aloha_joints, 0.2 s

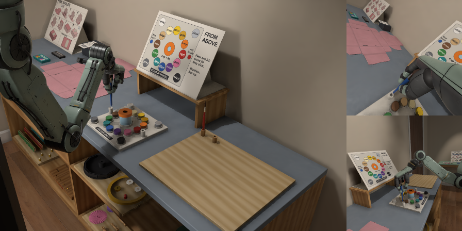R joints -73 18 113 7 -91 1, 198 565 137, -9 8 -99, 23 97 6, 0, tips 19 45 148, 31 66 150, 8 60 148, -14 51 67. Torso joints 560. Base. Camera 554 -799 831, -5 86 -51, 100 7 2
[-1.277, 0.312, 1.981, 0.122, -1.592, 0.018, 0.00, 0.019, 0.045, 0.148, 0.031, 0.066, 0.150, 0.008, 0.060, 0.148, -0.014, 0.051, 0.067, 0.560, 0.000, 0.000, 0.000]

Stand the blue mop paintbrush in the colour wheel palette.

[-1.283, 0.291, 1.995, 0.109, -1.563, 0.013, 0.00, 0.020, 0.051, 0.146, 0.030, 0.060, 0.149, 0.008, 0.058, 0.148, -0.014, 0.051, 0.067, 0.559, 0.000, 0.000, 0.000]
